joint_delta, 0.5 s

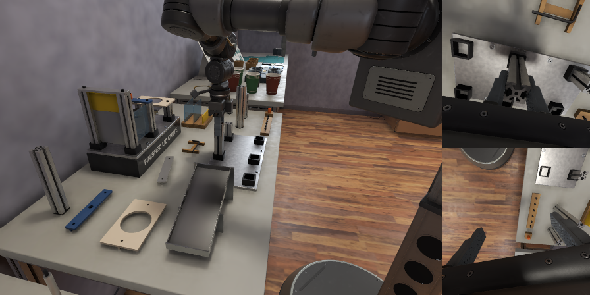R joints 136 6 -129 107 -47 35 -139, 485 -90 1157, 0 0 -100, 54 84 0, 110. L joints 95 33 -116 100 -67 0 14, 518 264 922, 0 1 -100, 62 -79 -1, 30. Torso joints 798. Base. Camera -146 775 1301, 69 -54 -47, -61 -79 1

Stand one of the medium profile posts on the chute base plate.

R499499499498500501499500 L486497497489509491493470
